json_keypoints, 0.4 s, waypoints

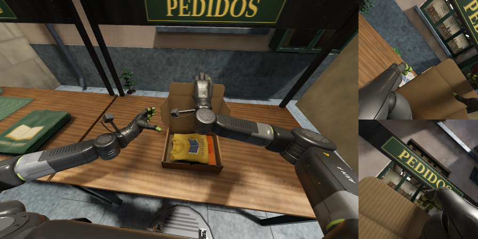R 576 -18 1156, 86 2 -51, 51 2 86, 83, tips 15 -2 124, 21 96 126, 4 96 125, -12 97 122, -27 97 106. L 437 142 1082, 39 -92 -8, -90 -40 19, 96, tips 15 36 106, 21 -129 107, 4 -131 108, -12 -131 105, -31 -125 83. Base. Camera 73 11 1461, 69 8 -72, 11 -99 0
{"right": {"points": [472.7, -21.0, 1217.7, 548.9, -19.0, 1111.7, 602.1, -17.4, 1200.2], "thumb": [15.1, -2.4, 124.4], "index": [21.0, 95.7, 125.9], "middle": [4.2, 96.1, 125.4], "ring": [-12.4, 96.9, 121.5], "little": [-27.3, 97.4, 105.9]}, "left": {"points": [389.3, 252.2, 1091.6, 384.5, 119.0, 1093.3, 488.5, 165.5, 1071.3], "thumb": [14.6, 36.2, 106.2], "index": [21.0, -129.4, 106.9], "middle": [3.9, -130.6, 108.1], "ring": [-12.5, -130.7, 104.6], "little": [-30.8, -125.1, 83.0]}, "base": [0.0, 0.0, 0.000]}

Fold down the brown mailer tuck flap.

{"right": {"points": [477.0, -20.9, 1200.3, 556.1, -18.8, 1096.3, 606.9, -17.3, 1186.4], "thumb": [15.2, -2.8, 124.9], "index": [21.0, 95.0, 126.2], "middle": [4.2, 96.3, 125.3], "ring": [-12.4, 97.0, 121.5], "little": [-27.3, 97.5, 106.2]}, "left": {"points": [388.7, 253.1, 1091.5, 384.5, 120.1, 1093.0, 487.4, 166.2, 1071.3], "thumb": [14.5, 35.5, 106.9], "index": [21.4, -129.2, 107.0], "middle": [3.8, -129.7, 108.4], "ring": [-12.4, -130.3, 104.7], "little": [-30.9, -125.7, 83.5]}, "base": [0.1, -0.5, 0.000]}
